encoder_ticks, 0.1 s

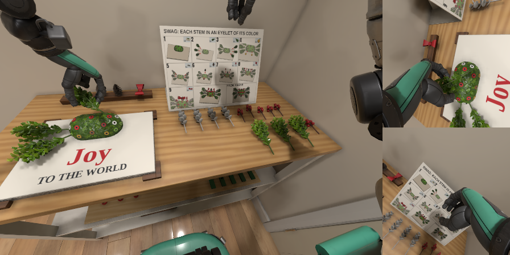R joints 108 45 -44 90 68 -101 24, 600 -240 1121, 9 2 -100, 98 16 9, 22, tips 15 29 125, 21 65 125, 4 66 125, -12 66 122, -28 68 109. L joints 121 45 -94 90 94 -83 0, 582 195 915, -21 35 -91, -70 60 39, 44, tips 15 -18 124, 24 -76 125, 6 -79 125, -10 -43 56, -22 -41 52. Torso joints 132. Base. Head -14 32. Camera 207 -22 1163, 64 -20 -74, -23 -97 7
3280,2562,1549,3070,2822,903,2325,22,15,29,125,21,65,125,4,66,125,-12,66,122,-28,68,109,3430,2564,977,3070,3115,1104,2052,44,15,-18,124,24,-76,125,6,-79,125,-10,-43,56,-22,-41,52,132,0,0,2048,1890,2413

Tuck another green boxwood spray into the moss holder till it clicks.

3281,2562,1549,3070,2823,902,2324,22,15,28,125,21,65,126,4,66,125,-12,65,122,-28,68,109,3435,2575,957,2988,3105,1072,2025,29,16,-36,121,23,-67,124,6,-70,123,-11,-43,55,-21,-41,52,131,0,0,2048,1890,2413
